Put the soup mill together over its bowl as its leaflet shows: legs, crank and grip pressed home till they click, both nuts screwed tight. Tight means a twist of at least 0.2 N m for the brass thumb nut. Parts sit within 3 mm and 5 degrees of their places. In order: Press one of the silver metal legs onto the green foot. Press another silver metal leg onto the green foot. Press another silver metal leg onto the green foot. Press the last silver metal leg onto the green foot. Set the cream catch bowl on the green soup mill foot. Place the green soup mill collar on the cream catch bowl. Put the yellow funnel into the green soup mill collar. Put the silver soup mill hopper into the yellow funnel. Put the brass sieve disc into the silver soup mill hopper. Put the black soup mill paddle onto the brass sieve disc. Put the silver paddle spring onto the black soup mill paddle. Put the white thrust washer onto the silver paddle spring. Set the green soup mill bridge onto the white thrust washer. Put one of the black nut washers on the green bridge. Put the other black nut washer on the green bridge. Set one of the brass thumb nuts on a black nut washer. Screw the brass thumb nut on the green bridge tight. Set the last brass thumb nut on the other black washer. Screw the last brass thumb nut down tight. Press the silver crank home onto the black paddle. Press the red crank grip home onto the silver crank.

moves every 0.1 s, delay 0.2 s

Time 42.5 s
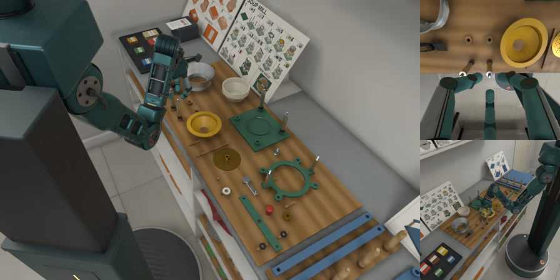C549 R470680458501600500497500400033t500475653i521512652m479512652e449671401

R499517499501499501500
R499523499
R500523500500500500500
R500519500
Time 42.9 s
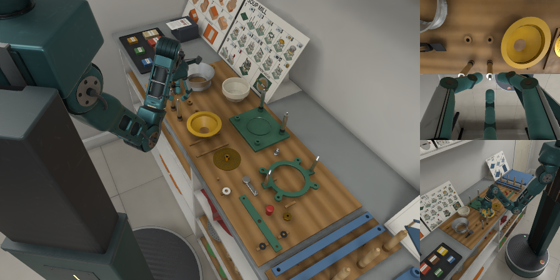C549 R470684458500600500498500400033t500475653i521512652m479512652e447673397

R500514500
R500507500
R500502500
hold
